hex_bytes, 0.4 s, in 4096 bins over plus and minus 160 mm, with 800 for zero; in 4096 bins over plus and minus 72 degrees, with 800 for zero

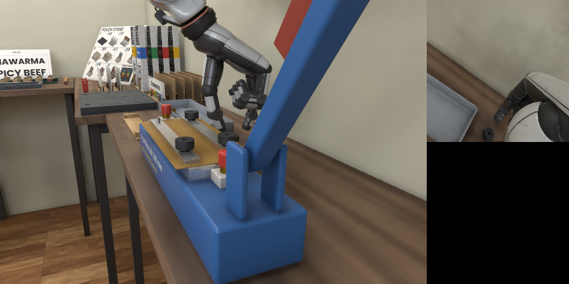R 42 163 634, 0 100 0, 93 0 37, 19, tips 21 38 176, 22 96 178, 9 61 105, -14 57 94, -30 56 84. Base. Camera 205, 0 31 95, 100 0 0

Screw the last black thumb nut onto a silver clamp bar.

80380C838800800800DBB800800800800800800800800800800800800800800800800800800
